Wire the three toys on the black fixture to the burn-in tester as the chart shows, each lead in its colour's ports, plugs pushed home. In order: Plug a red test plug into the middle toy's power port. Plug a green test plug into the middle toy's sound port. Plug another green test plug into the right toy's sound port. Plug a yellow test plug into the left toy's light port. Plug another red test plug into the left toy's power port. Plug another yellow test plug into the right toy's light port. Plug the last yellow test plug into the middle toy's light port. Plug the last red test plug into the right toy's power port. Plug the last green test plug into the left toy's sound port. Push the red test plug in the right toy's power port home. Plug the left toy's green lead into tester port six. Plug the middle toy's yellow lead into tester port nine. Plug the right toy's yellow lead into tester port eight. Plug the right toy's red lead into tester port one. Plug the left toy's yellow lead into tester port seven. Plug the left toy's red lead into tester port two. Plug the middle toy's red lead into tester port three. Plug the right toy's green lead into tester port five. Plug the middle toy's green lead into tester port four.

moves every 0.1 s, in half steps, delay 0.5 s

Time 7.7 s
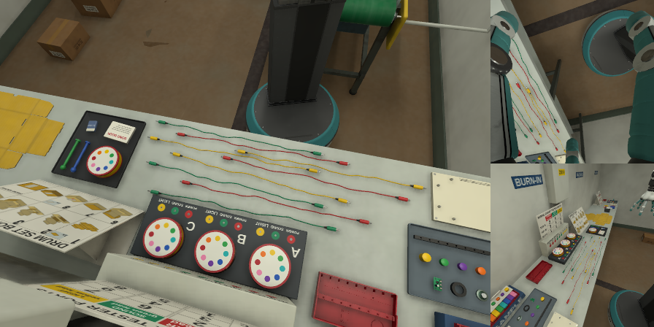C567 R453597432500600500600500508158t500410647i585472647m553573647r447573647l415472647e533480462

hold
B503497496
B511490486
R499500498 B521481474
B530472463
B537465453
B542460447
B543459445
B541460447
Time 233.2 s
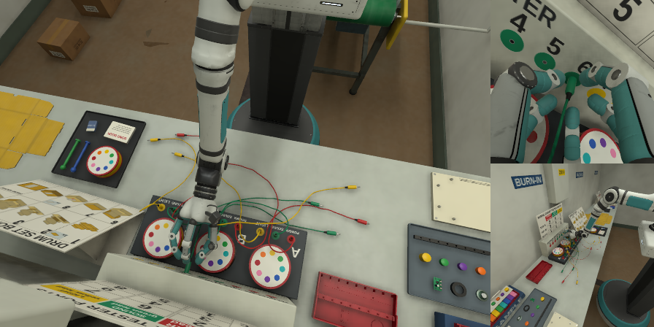C567 R456670258477528407410529531037t500474647i525492647m516521647r484522647l475492646e483563356

R527464534503482503500
R551470540506474504500
R574480539509466505500
R588488536509462507500
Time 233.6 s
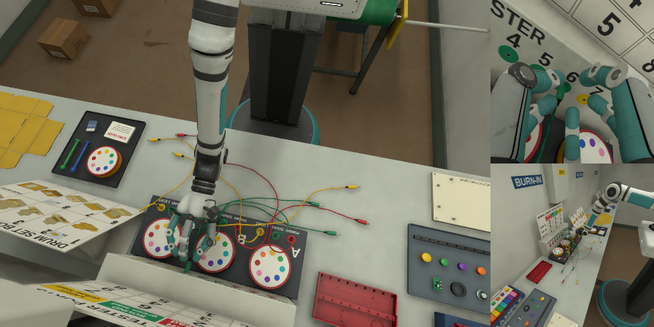C567 R456662259477528407410529531037t500474647i525492647m516521647r484522647l475492646e483556357

R592492536509460507500
R592494536509460507500
R590494537509460507500
R590498537509460507500
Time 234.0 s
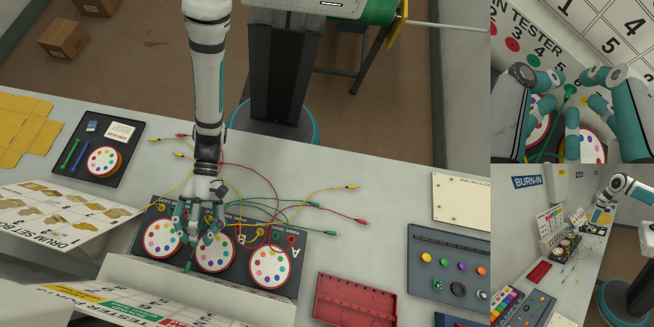C567 R466654268491532406405526518037t500474647i525492647m515521647r485522647l475492646e482544361

R591502539509460507500
R592508536509458507500
R593514531509458507500
R591520532509458507500
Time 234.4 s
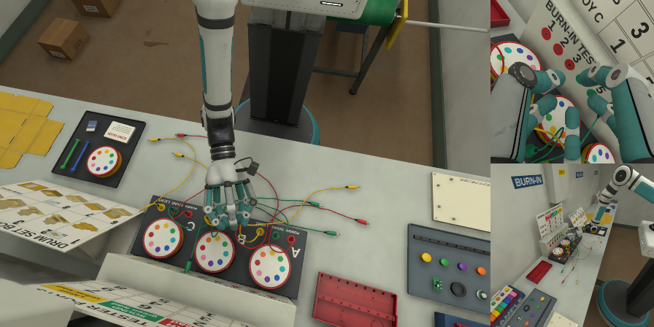C567 R487652276515538409402519492036t500474647i525492647m515521647r485522647l475492646e485535364

R587524534511460506500
R584530533511460506500
R583534529509460507500
R585540528509460507500
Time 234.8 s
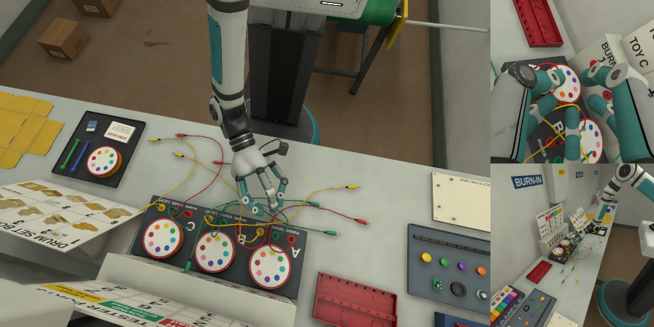C567 R508652286538546420408515465036t500474647i525492647m515521647r485522647l475492646e490529366

R585542528509460507500
R583546529510460509500
R582548527510460509500
R583552529511460506500
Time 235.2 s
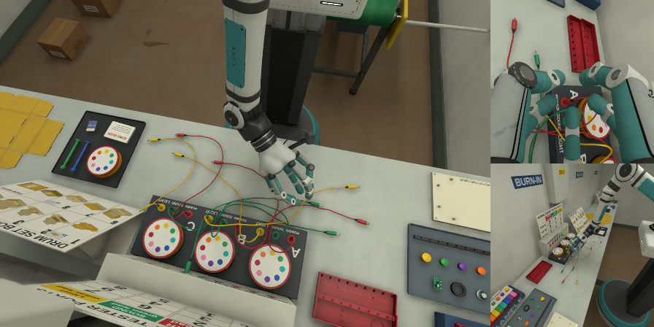C567 R529657294557554438421514440036t500474647i525492647m515521647r485522647l475492646e495529364

R582554532511460506500
R577558529509460507500
R569562526509462507500
R548566517509468507500
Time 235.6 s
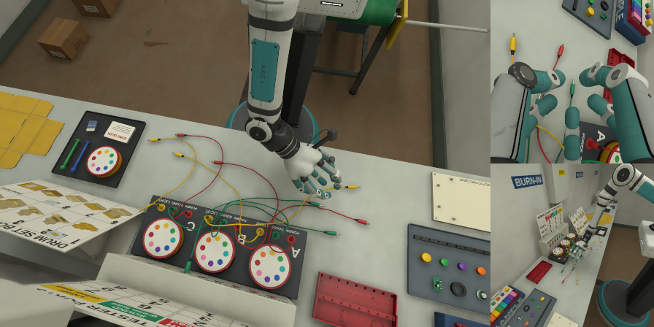C567 R546665301567561458439514422036t500474647i525492647m515521647r485522647l475492646e504533360

R527566508507474506500
R509554501503482503500
R500538496503488501500
R496522495
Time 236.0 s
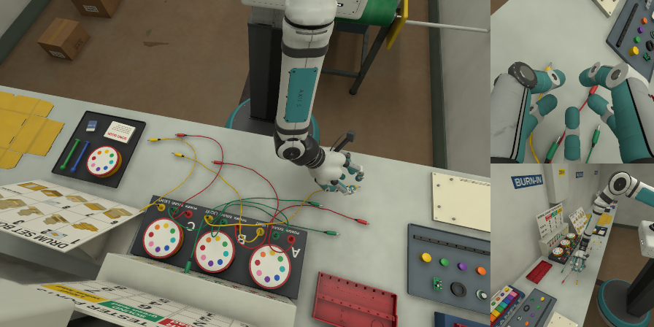C567 R564677309573567484464517408036t500474647i525492647m515521647r485522647l475492646e514542355

hold
hold
hold
hold
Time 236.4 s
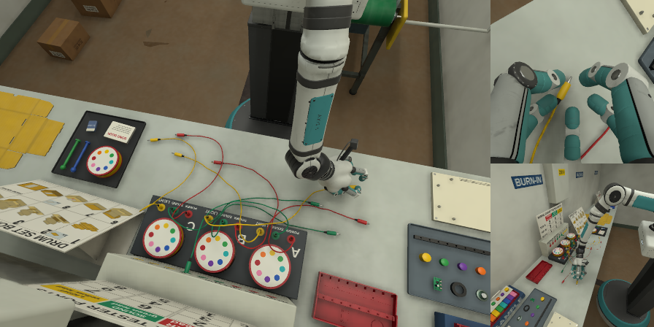C567 R572691312571570503483521404036t500474647i525492647m515521647r485522647l475492646e520554351

R499502498
R499500498
R497500499
hold
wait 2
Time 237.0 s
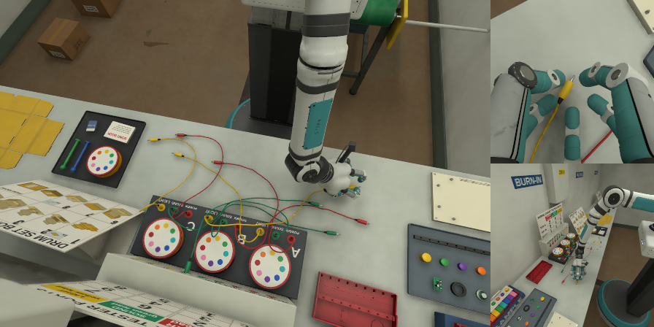C567 R572693312571570505485521404036t500474647i525492647m515521647r485522647l475492646e520557350

R507510495500504500500
R515518494501508502500
R516526496501508502500
R509530496
R503526497
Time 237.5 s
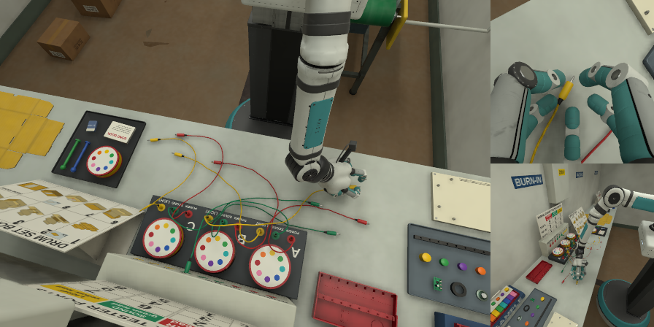C567 R572692312571570504485522404036t500474647i525492647m515521647r485522647l475492646e521556350

R498518496
R497510497
Rl499500501
Rr498501501
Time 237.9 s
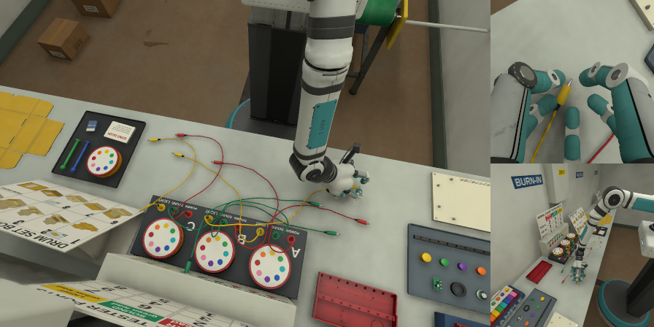C567 R575695311570571502480522404036t500474647i525492647m515521647r485522647l475492646e523558350

hold
Rt500502500i499501500m499499500r498500501l499501501
R499508498t500505500i495502500m497496500r501497501l502502501
R500512500t500505500i492503500m495493500l503502501
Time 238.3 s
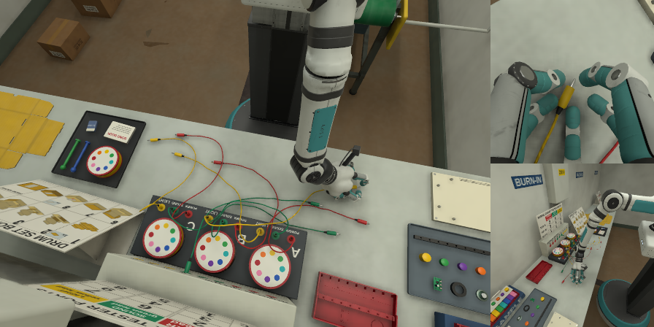C567 R575699311570571501480522404035t500474647i525492647m515521647r486520646l477492646e523561349

R498514501t500505500i495502500m497496500r501497501l503502501
R497512499t500505500i495502500m497495500r501497501l502502501
Rt500505500i496501500m498497500r500497501l502503501
Rt500503499i496501499m498497499r498498500l501503500
R500498500t500506497i491503496m494492496r501493497l506505497
R500488500t500501500i499500500m499499500r497498501l499503501
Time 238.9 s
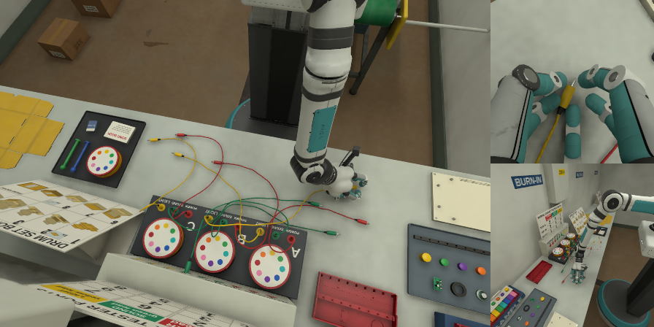C567 R575699311570571501480521404027t500478647i522493647m513518647r489517646l481492646e523562349

R497476497t500499501
R497470497r497497502l498504501
R497474497r498496500
R497486499r499495499l500504499
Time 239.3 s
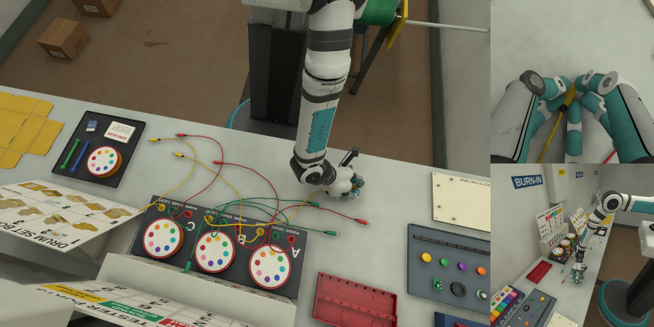C567 R575700311570571501480521404018t500483647i517495647m511514647r493515646l486492646e523563349

Rl501504499
Rr500494498
Rl502505498
Rl503505498
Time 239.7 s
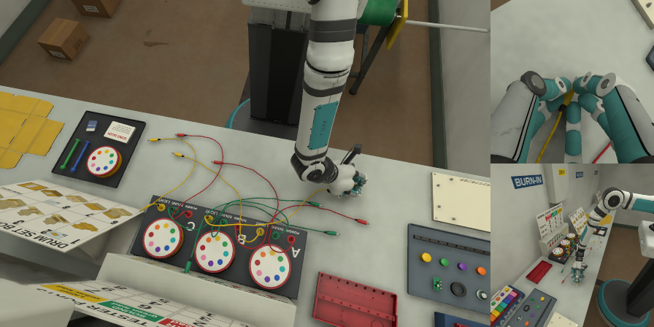C567 R575696311570571501480521404016t500484646i514495646m509512646r491516647l484493647e523558350

Rr500494497
Rr500493497l503506498
R497486499501504497500
R497460499501510497500l504506497
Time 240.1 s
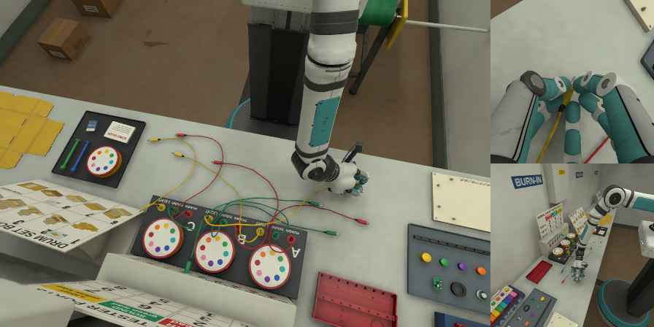C567 R575693311570571501480521404017t500484647i515495647m509513647r490515648l483493648e523556350

R488432498499518498500r500493497l504507497
R476412499499526498500
R451416496498534496500l504507497
R426436493498536496500r499492497
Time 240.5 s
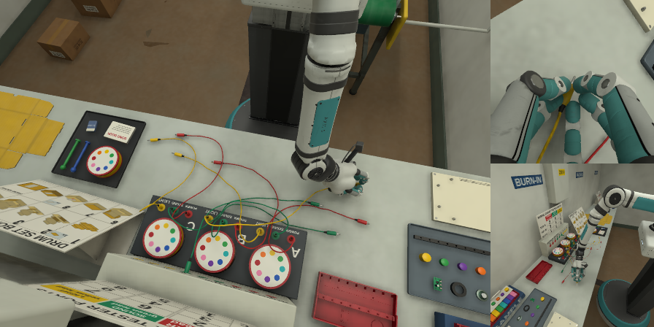C567 R575693311570571501480522404017t500484647i515495647m509513647r490515647l483493647e523556350

R410456491498538496500l505508497
R405466489498538496500
R402472488498536496500
R400476489498536496500r498491497
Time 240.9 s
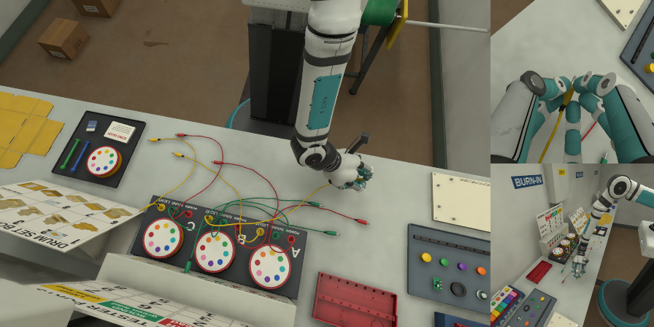C567 R574682311571570494470522407017t500484647i515495647m509513647r491514647l483493647e521542355

R399480489498536496500l505509497
R395484486498536496500
R395488486498536496500
R395488486498536496500r498490496l505509496
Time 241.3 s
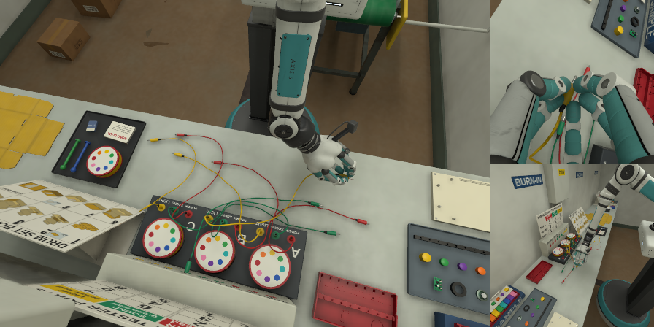C567 R558667310568568473446521419016t500484647i515495647m509513647r491514647l484494647e511529361

R397486486497536497500
R398488483497536497500l505510496
R397492481498534496500
R394496478498534496500l504510495
